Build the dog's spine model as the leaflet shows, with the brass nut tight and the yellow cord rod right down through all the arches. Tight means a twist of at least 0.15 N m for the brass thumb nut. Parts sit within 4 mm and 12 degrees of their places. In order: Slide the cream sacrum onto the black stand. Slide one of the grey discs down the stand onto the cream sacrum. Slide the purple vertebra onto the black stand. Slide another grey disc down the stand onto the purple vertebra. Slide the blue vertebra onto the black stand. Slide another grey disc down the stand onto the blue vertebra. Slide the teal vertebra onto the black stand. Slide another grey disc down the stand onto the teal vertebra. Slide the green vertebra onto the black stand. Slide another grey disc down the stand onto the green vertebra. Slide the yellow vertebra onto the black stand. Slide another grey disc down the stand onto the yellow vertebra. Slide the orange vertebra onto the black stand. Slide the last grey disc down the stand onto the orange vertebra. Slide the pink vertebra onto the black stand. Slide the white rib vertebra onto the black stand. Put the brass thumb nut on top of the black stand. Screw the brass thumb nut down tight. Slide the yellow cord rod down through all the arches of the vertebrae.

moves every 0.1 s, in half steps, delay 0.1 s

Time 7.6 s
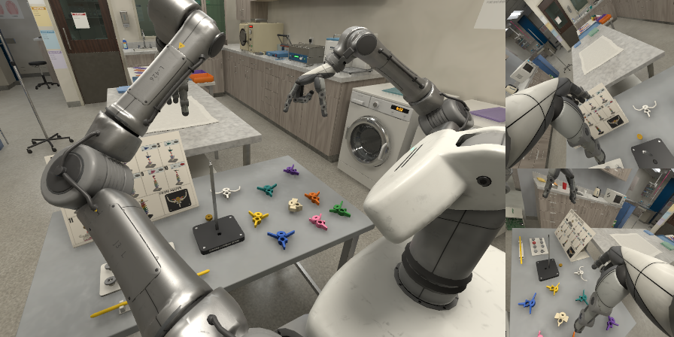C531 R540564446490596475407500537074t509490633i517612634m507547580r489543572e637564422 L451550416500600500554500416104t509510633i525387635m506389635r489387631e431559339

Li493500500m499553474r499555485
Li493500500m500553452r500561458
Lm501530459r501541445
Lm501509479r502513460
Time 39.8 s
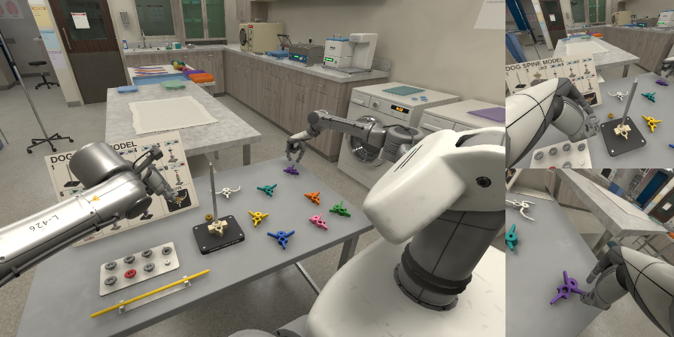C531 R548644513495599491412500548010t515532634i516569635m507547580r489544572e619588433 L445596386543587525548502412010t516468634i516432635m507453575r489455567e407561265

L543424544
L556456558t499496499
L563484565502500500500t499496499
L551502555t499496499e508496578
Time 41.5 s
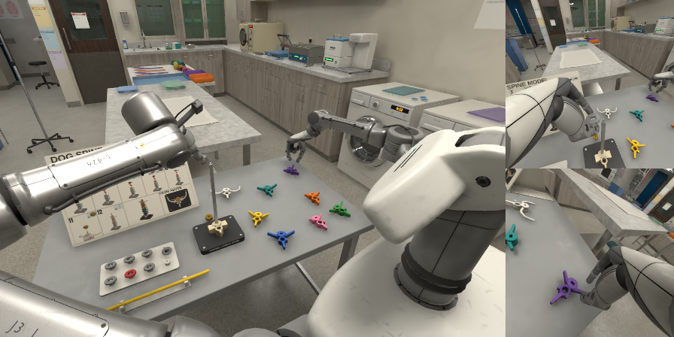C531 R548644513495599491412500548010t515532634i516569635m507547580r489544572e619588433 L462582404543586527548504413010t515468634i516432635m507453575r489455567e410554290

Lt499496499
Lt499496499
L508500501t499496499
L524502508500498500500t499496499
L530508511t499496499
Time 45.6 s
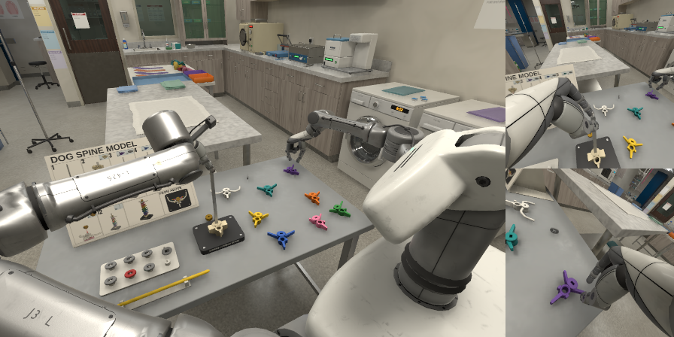C531 R548644513495599491412500548010t515532634i516569635m507547580r489544572e619588433 L468591407543586527550503413003t516463635i517436636m507453581r489457571e409559296

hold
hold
R486496490497508505500 L499482496
R471496484493518509500t500496500i500504500e500494500 L495466495t499503500i499497500
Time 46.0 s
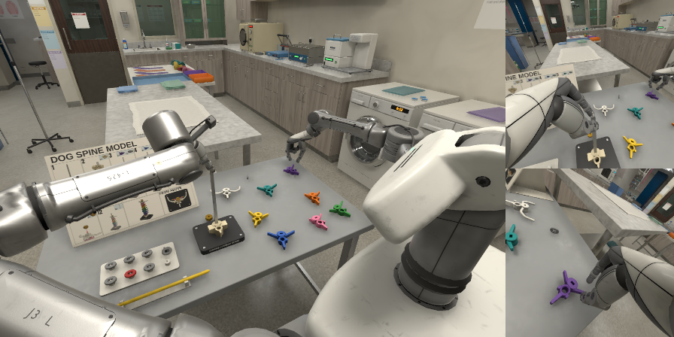C531 R547644513494599490413500550010t515532634i516569635m507547580r489544572e620588433 L468590407543586527550503413003t516463635i517436636m507453581r489457571e409558296

R462494480492524513500t499493500i500508500 L473462482t499506500i499493500
R456492477490530516500t499492500i500508500 L442468467498504502500t498509499i499490499e496486448
R445492472489536520500 L406478456495516507500t499509499i500491499e493492428
R434492468487542522500 L381484454494528513500t499506500i500494500e493498430
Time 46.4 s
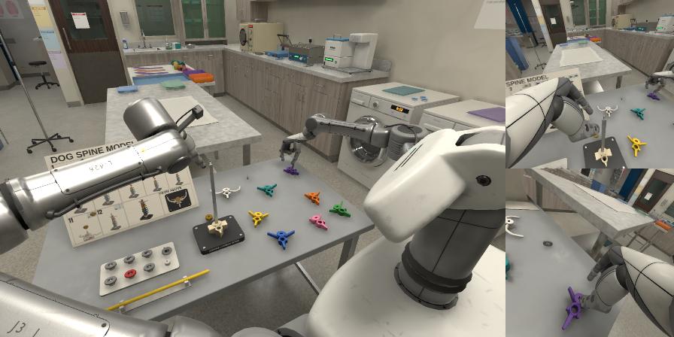C531 R537643508480597485426495568022t514524634i517578635m507547580r489544572e623586432 L456584402542588524546502411016t515472634i516426635m507453581r489457571e409555285

R430494467484546525500 L371492454491536518500
R432496464484546525500 L378496457489538520500
R438498467485540523500 L410498470492530515500
R447496470487534522500 L449496482496520511500
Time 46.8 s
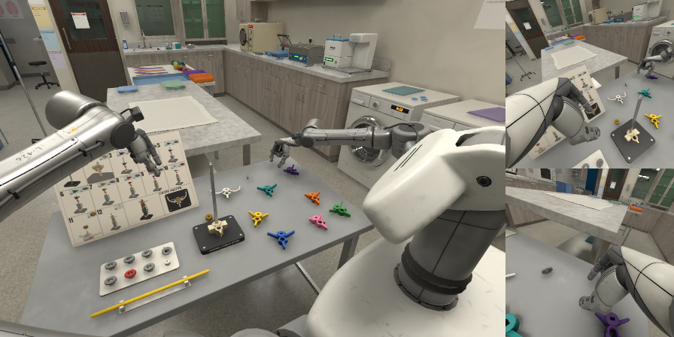C531 R524642502462591484449494586023t514523634i517578635m507547580r489544572e624584432 L434583393536593510524501403021t514475634i517424636m507453581r489457571e408556277

R447496472487536522500 L480498491
R442498469487540522500
R440500467487540522500 L502498498
R440506469488542524500
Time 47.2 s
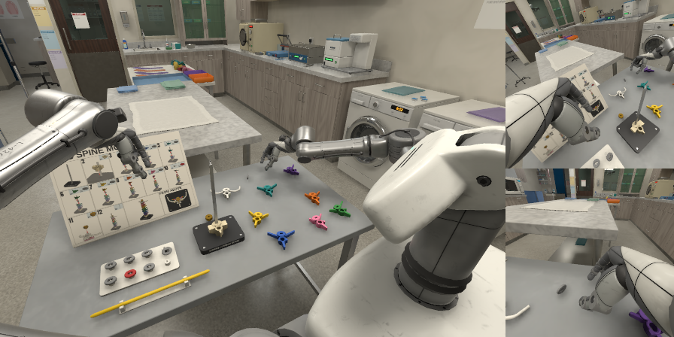C531 R511641496445583489475497597023t514523634i517578635m507547580r489544572e623589432 L429583391534594507518500402021t514475634i517424636m507453581r489457571e408557276

R445520470492542526500e470576503
R451532471496540525500e465586499
R464532477497534521500
R475526486499526516500
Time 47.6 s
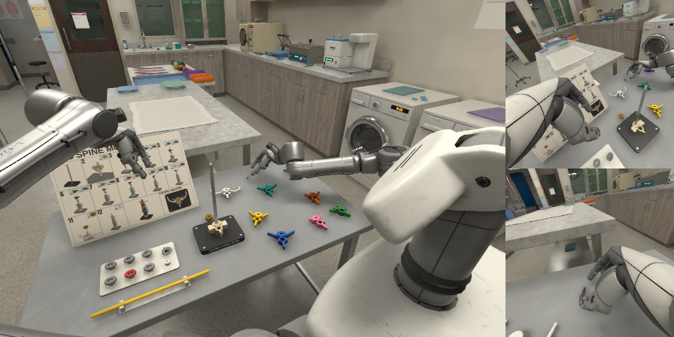C531 R498646490430571504506501600023t514523634i517578635m507547580r489544572e616608432 L429583391534594507519500402021t514475634i517424636m507453581r489457571e408557277

R489514494
R497506496501506504500
hold
R502500498500500500500
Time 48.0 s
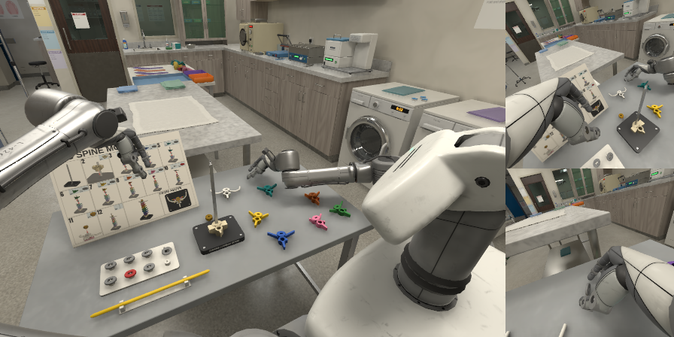C531 R496648489427568508513501599023t514523634i517578635m507547580r489544572e615613432 L429583391534594507519500402021t514475634i517424636m507453581r489457571e408557277

hold
R502498500
hold
R502500502 L502498500
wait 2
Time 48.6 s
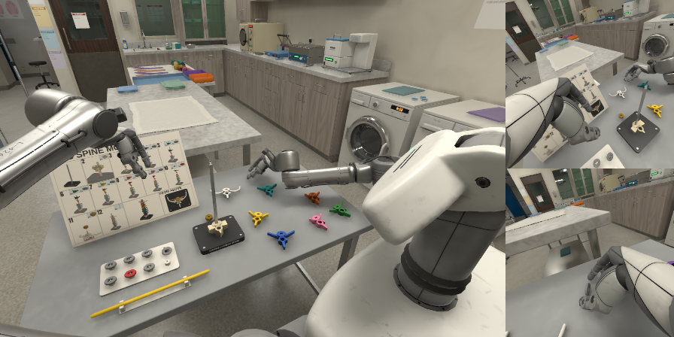C531 R497648490427568508512501599023t514523634i517578635m507547580r489544572e615613432 L429583392534594507519500402021t514475634i517424636m507453581r489457571e408557277

R502498498
hold
R499504504500498500500
R492516515500494500500
R491526518500494500500
R494528511500496500500
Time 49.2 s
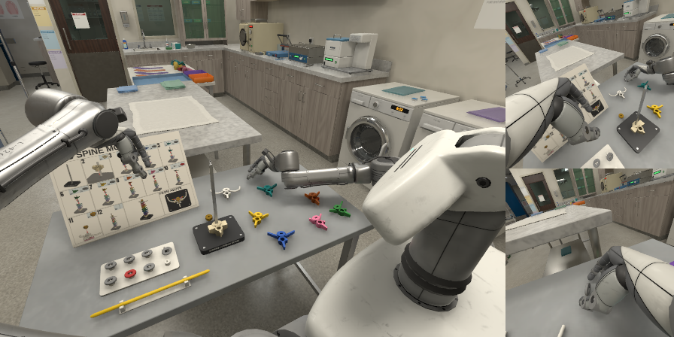C531 R496650491427568507510501599023t514523634i517578635m507547580r489544572e614614432 L429583392534594507519500402021t514475634i517424636m507453581r489457571e408557277

R498522502
R502508500
hold
Rt501504500i500499500
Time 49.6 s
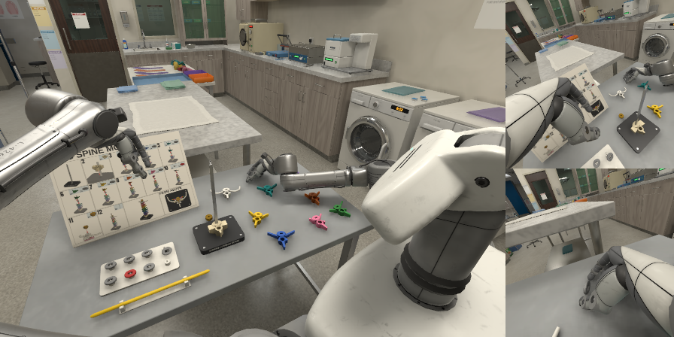C531 R495655493427568505508501600023t514523634i517578635m507547580r489544572e612617431 L429583392534594507519500402021t514475634i517424636m507453581r489457571e408557277

Rt501507500i499495500
Ri500492500
Rt501505500i500495500
Rt500502500
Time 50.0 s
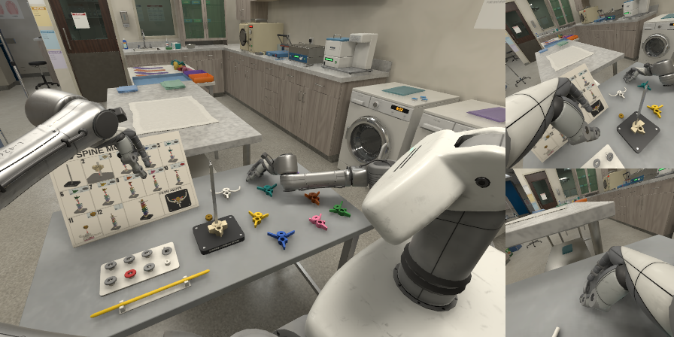C531 R495655493427568505509501600016t515529634i516574636m507547580r489544572e612617431 L429583392534594507519500402021t514475634i517424636m507453581r489457571e408557277

Rt500503499i500497499m500500499r500500499
Rt500503499m500500497r500500497
Rt500504499i500496499
Rm500500497r500500497
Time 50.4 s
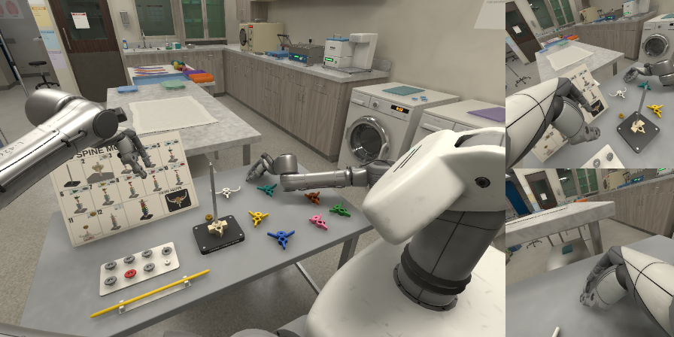C531 R495655493427568505509501600014t515529634i516573635m507547578r489544570e612617431 L429583392534594507519500402021t514475634i517424636m507453581r489457571e408557277

R502486498
R502476498
R500472500
R500474500e497480505
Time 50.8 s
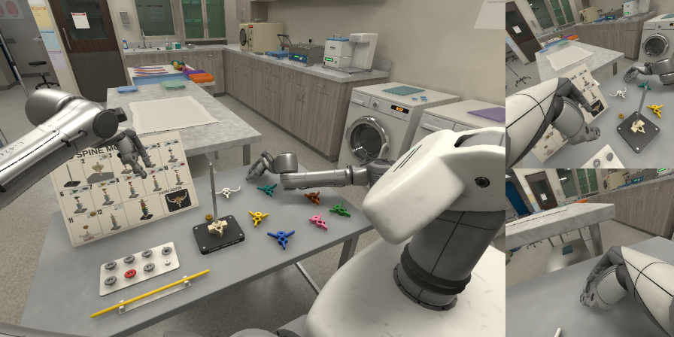C531 R495652493427568505509501600014t515529634i516573635m507547576r489544567e612615432 L429583392534594507519500402021t514475634i517424636m507453581r489457571e408557277

R502482498
hold
hold
hold
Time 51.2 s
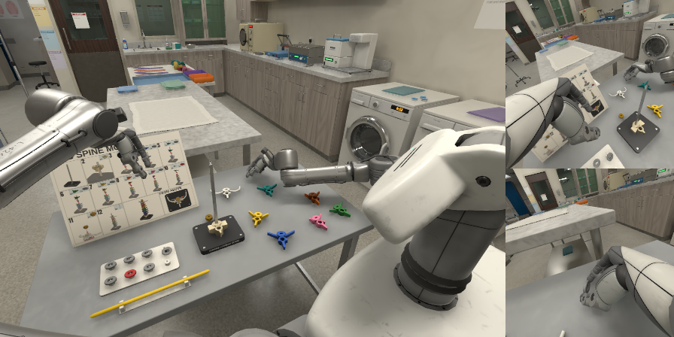C531 R495649493427568505509501600014t515529634i516573635m507547576r489544567e613613432 L429583392534594507519500402021t514475634i517424636m507453581r489457571e408557277

R500478500
R499454494502496498500
R492430475506480487500
R485420456510466474500
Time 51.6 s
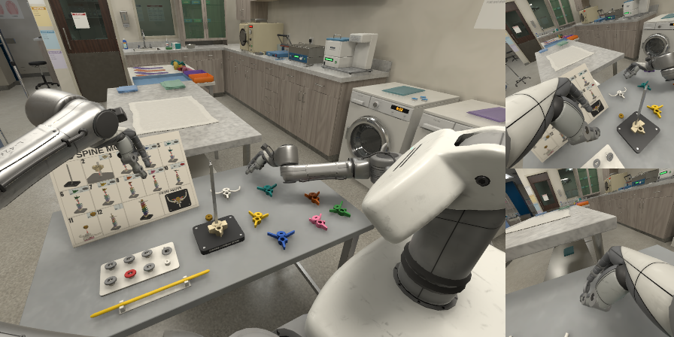C531 R494644492428569504506500600014t515529634i516573635m507547576r489544567e613610432 L429583392534594507519500402021t514475634i517424636m507453581r489457571e408557277

R479418447511458468500e484392515
R479426445511456466500 Le501498506
R481430444511456466500
R479430445513456466500
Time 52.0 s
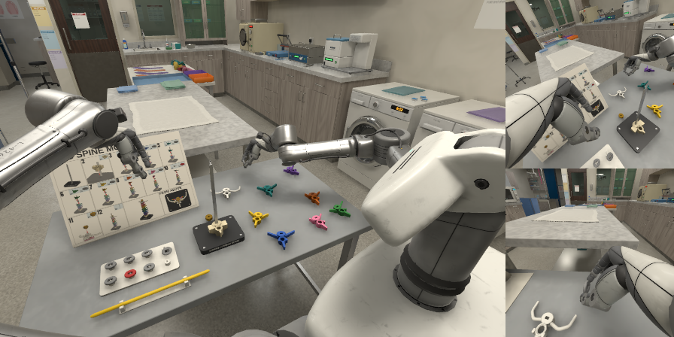C531 R490627479449586491471493596014t515529634i516573635m507547576r489544567e610585435 L429583392534594507519500402021t514475634i517424636m507453581r489457571e408556277

R479434443513456466500
R477432443513456466500
R478432441515456467500
R478432439518456471500
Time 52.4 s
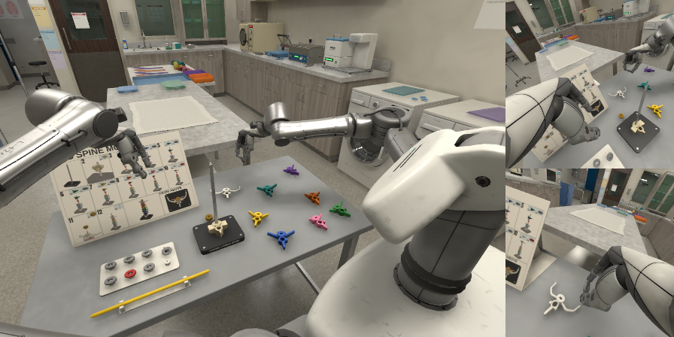C531 R487614467475596488441495581014t515529634i516573635m507547576r489544567e603569433 L429583392534594507519500402021t514475634i517424636m507453581r489457571e408556277

R478432439522456474500
R480432438527456478500
R482434436529456481500
R482436438532456485500e477456485
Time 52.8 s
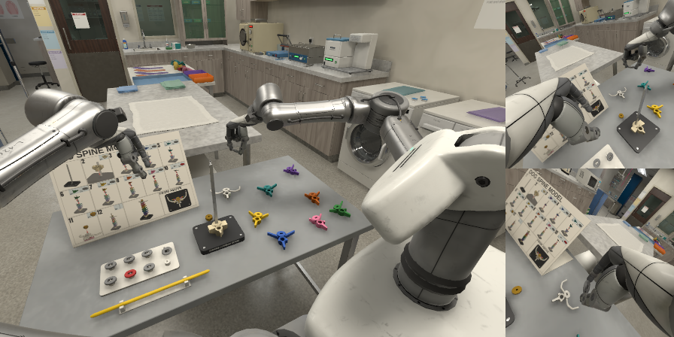C531 R483601456492600500420493560014t515529634i516573635m507547576r489544567e598561432 L429583392534594507519500402021t514475634i517424636m507453581r489457571e408556277

R484438438532456487500e479456485
R484438438530456487500
R484438438530458487500
R484442436533458489500
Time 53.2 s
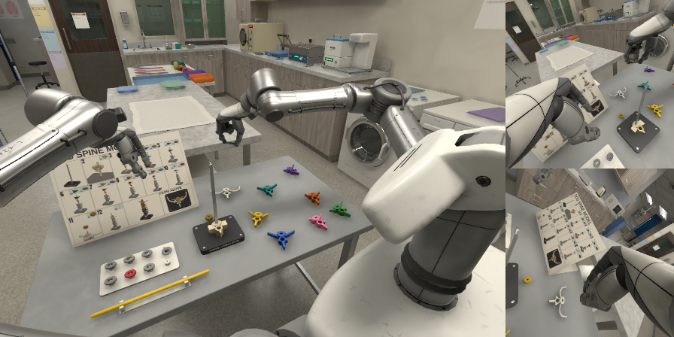C531 R480588444498598522405491529014t515529634i516573635m507547576r489544567e594552428 L429583392534594507519500402021t514475634i517424636m507453581r489457571e408556277

R487450431533456491500
R490460427533456493500
R494476422532456499500
R495490420533456503500e505492495
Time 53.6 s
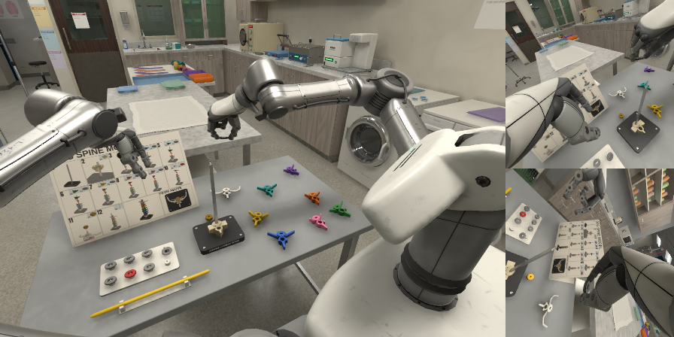C531 R476578428491588547401494492014t515529634i516573635m507547576r489544567e592545425 L429583391534594507519500402021t514475634i517424636m507453581r489457571e408556277

R497502417531456505500
R499506419529458505500
R501508433523466506500
R503508453517476505500
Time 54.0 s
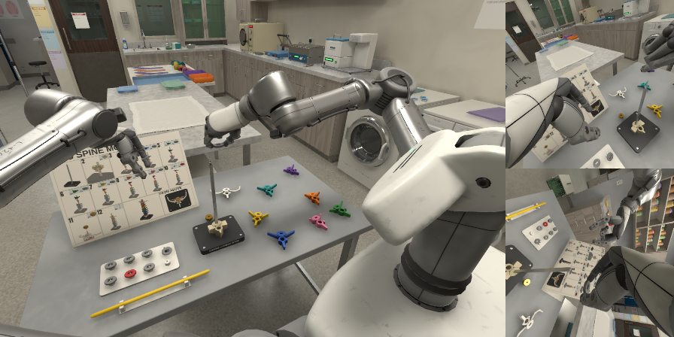C531 R475578413474576559407496464014t515529634i516573635m507547576r489544567e593544425 L429583391534594507519500402021t514475634i517424636m507453581r489457571e408557277

R502504477
hold
hold
hold
R491506495500498502500
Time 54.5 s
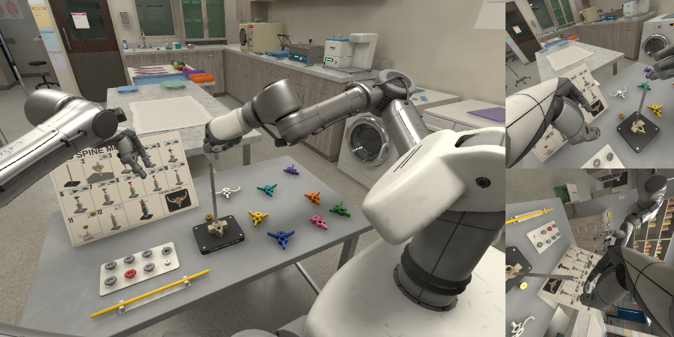C531 R474579409468573561410496457014t515529634i516573635m507547576r489544567e593546426 L429583392534594507519500402021t514475634i517424636m507453581r489457571e408557277

R480516489
R476520490500498502500
R482518491
R493516493
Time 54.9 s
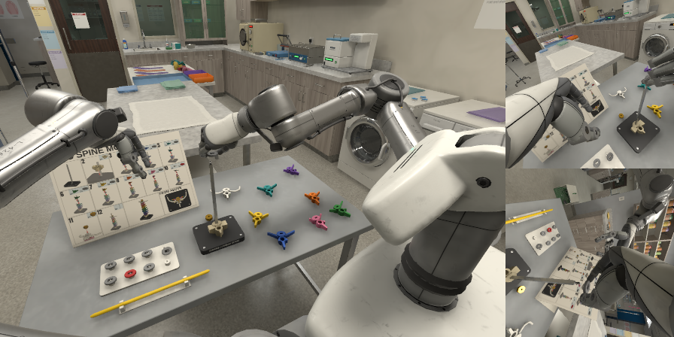C531 R471582408467572561410495456014t515529634i516573635m507547576r489544567e589548426 L429583392534594507519500402021t514475634i517424636m507453581r489457571e408557277

R499516496
R502516500
R504516499
R504518499
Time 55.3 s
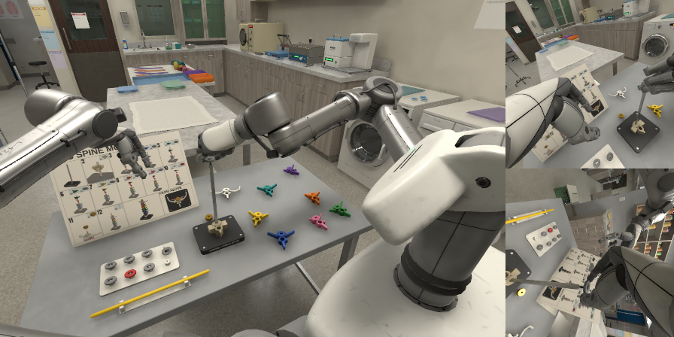C531 R469586407466572561410495456014t515529634i516573635m507547576r489544567e587551428 L429583392534594507519500402021t514475634i517424636m507453581r489457571e408557277

R504522499
R502520500
R502516498
R504510497
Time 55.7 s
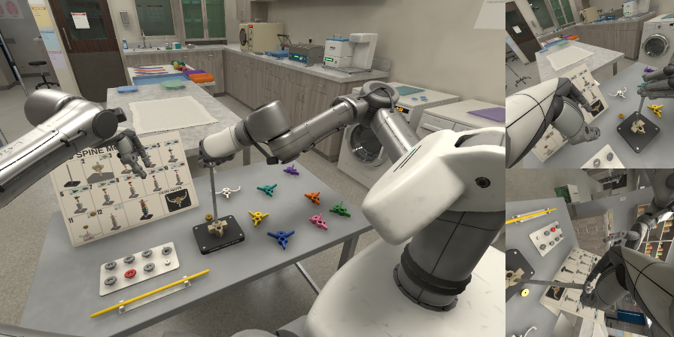C531 R469590407466572561410495456014t515529634i516572635m507547576r489544567e587554429 L429583392534594507519500402021t514475634i517424636m507453581r489457571e408557277

hold
hold
Rm500500499
Ri500498500
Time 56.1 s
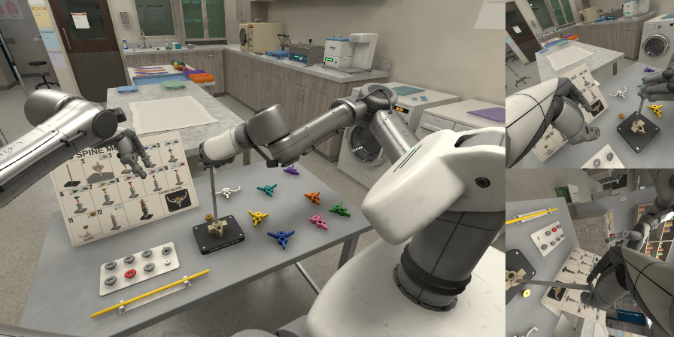C531 R469592407466572561410495456010t516533634i516570635m507547576r489544567e587555429 L429583392534594507519500402021t514475634i517424636m507453581r489457571e408557277

hold
hold
Rt500501500
R504496499t500501500i500498500
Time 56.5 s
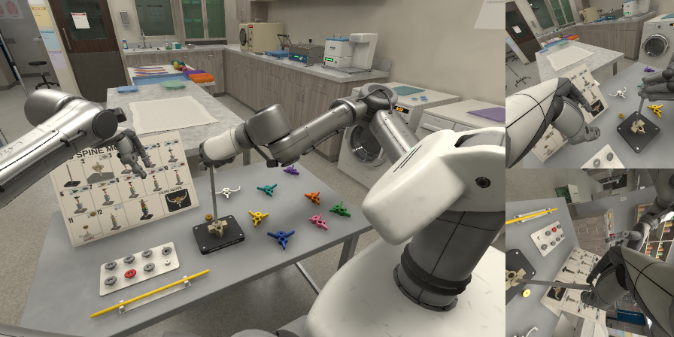C531 R469592407466572561410495456009t516533634i517569635m507547575r489544567e587555429 L429583392534594507519500402021t514475634i517424636m507453581r489457571e408557277

hold
Rt500501500
Rt500501500i500498500
R502502500t500497500i500502500m500500502r500500504
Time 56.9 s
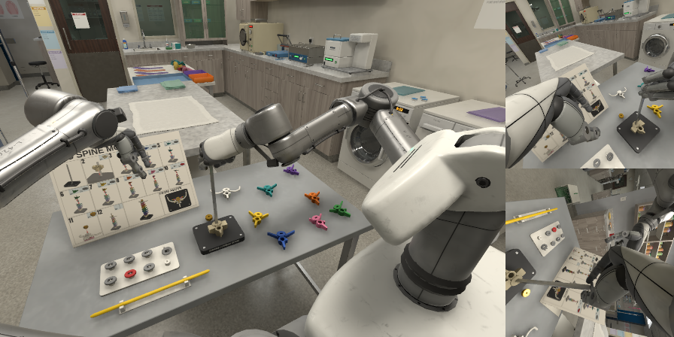C531 R469591407466572561410495456007t516534634i517568635m507547575r489544567e587555429 L429583392534594507519500402021t514475634i517424636m507453581r489457571e408557277

R502510500
R504516499m500500502
R504518499m500500502
R502518500m500500502
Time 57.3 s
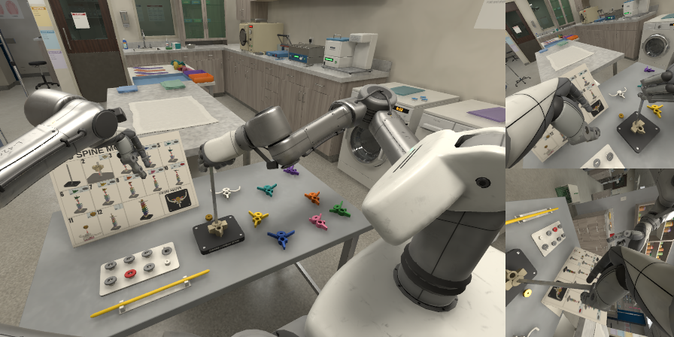C531 R469593407466572561410495456011t515531634i517570635m507547577r489544571e587556430 L429583392534594507519500402021t514475634i517424636m507453581r489457571e408557277

R502518500m500501503e499510504
R504516497t500502500i500498500m500501500r500500498
R504514497t500500501i499500500m500500501r500499500
R502510500t500502500i500498500r500500499
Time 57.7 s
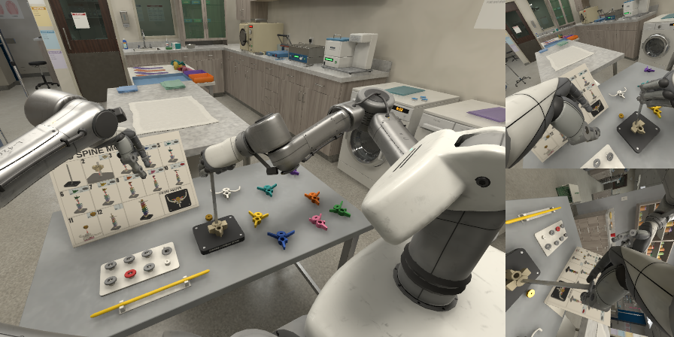C531 R469598407466572561410495456010t516532634i517569635m507547579r489544570e586559430 L429583392534594507519500402021t514475634i517424636m507453581r489457571e408556277

R502504500i500497500m500500499r500500499
Ri500498500m500500497r500501498
hold
Ri500501500
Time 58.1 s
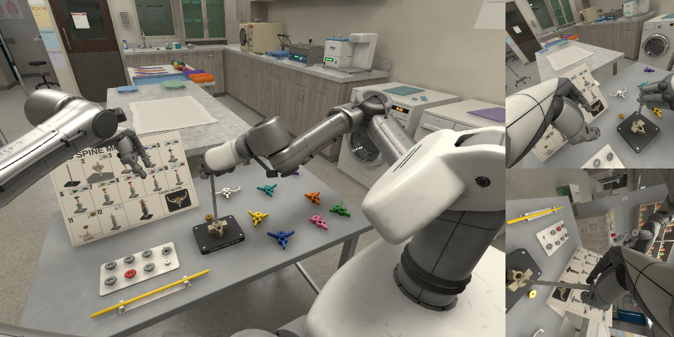C531 R469599407466572561410495456008t516533634i517567635m507547578r489544569e586560431 L429583392534594507519500402021t514475634i517424636m507453581r489457571e408556277

R504508499t500499500
R504528499m500500501
R502550500
R502566500r500499501
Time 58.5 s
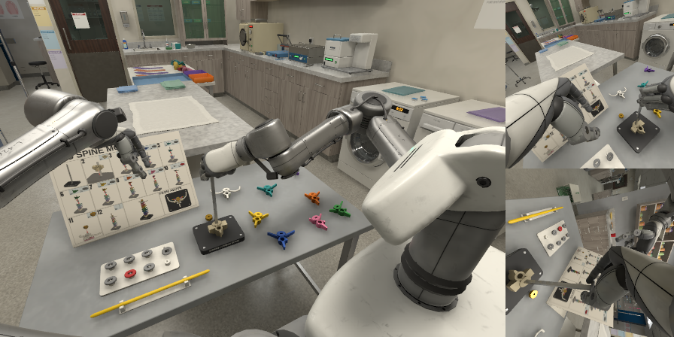C531 R469602407466572561410495456009t516533634i517568635m507547577r489544569e585562431 L429583391534594507519500402021t514475634i517424636m507453581r489457571e408556277

R502574500
R504576499i500501500
R504574501
R502576500m500500501e495560507
